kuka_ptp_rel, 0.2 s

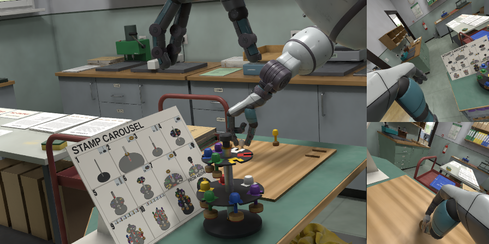R joints 108 59 -112 110 44 -43 78, 717 -243 73, 0 17 -98, 100 -1 0, 8, tips 21 37 153, 24 76 155, 8 55 93. L joints 33 74 34 111 79 -103 11, 511 605 488, 0 0 -100, -100 0 0, 119, tips 21 14 152, 30 -130 154, 6 -130 154. Torso joints 498. Base. Camera 241 1377 590, 38 -89 -25, -93 -37 -10

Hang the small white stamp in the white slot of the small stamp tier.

R: PTP_REL {A1 3.51, A2 0.98, A3 0.51, A4 2.14, A5 3.93, A6 -2.44, A7 -2.13}
R: GRIP(0.0)
R: SET_thumb({thumb_x 1.0, thumb_y 3.0, thumb_z -1.0})
R: SET_index({index_x 0.8, index_y -3.4, index_z -0.1})
R: SET_middle({middle_x -0.5, middle_y -0.3, middle_z -3.4})
L: PTP_REL {A1 0.07, A2 0.04, A3 0.07, A4 -0.05, A5 0.06, A6 -0.03, A7 -0.02}
